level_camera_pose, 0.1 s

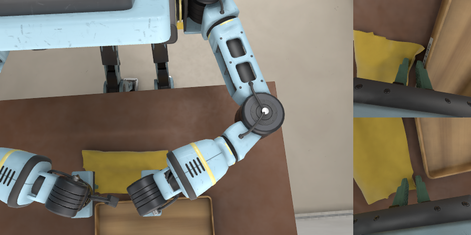R -240 865 -38, 0 100 0, 5 0 -100, 17. L -66 869 -34, 1 100 0, 4 0 -100, 17. Base. Camera 893, 0 98 20, 100 0 0
R440716241500600500505500400017 L484717241501600500504500400017 B500500500

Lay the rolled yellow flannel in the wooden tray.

R440715241 L484715241500600499504499400017
